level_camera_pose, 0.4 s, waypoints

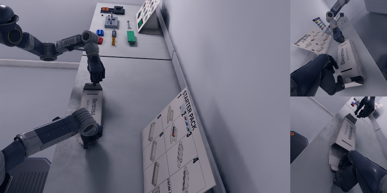R -159 784 650, -1 99 -14, 6 14 99, 6, tips 17 32 107, 18 62 106, 7 44 74, -10 40 66, -21 39 60. L -190 709 975, 4 99 -15, -36 16 92, 11, tips 17 -28 106, 18 -66 107, 7 -43 74, -10 -40 66, -21 -39 60. Base. Camera 1634, 6 61 79, 99 -10 0
R460696412499599486506514599006t500500500i500500500m500500500r500500500l500500500 L452677494504599485464516592011t500500500i500500500m500500500r500500500l500500500 B500500500

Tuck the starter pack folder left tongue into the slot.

R461698407499599484506516599007i499502505m499500500l500501499 L453678494507597477472524593011l500499500
